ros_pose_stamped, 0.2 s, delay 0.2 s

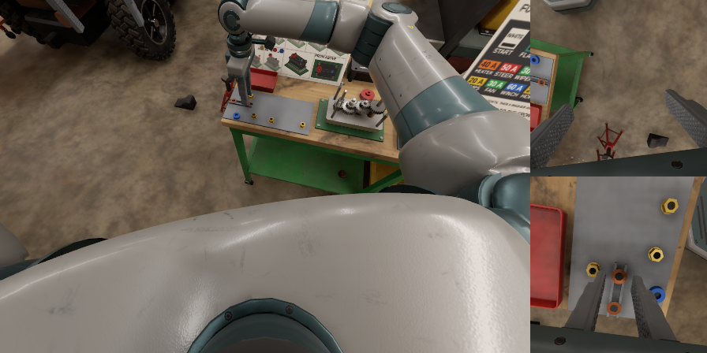R 630 -31 42, 0 0 -100, -91 40 0, 36. L 657 269 294, 0 0 -100, 0 100 0, 128. Head -10 69. Camera 111 -9 552, 35 -6 -93, -17 -98 0
right_pose: {position: {x: 0.6297, y: -0.0308, z: 0.0424}, orientation: {x: 0.545, y: -0.838, z: -0.001, w: 0.001}}
right_gripper: {position: 0.0363}
left_pose: {position: {x: 0.6569, y: 0.2685, z: 0.2940}, orientation: {x: 0.000, y: -1.000, z: 0.000, w: 0.001}}
left_gripper: {position: 0.1280}
head: {pan: -0.176, tilt: 1.201}

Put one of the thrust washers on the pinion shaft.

right_pose: {position: {x: 0.6301, y: -0.0314, z: 0.0408}, orientation: {x: 0.546, y: -0.838, z: -0.001, w: -0.001}}
left_pose: {position: {x: 0.6570, y: 0.2687, z: 0.2939}, orientation: {x: 0.000, y: -1.000, z: -0.001, w: 0.001}}
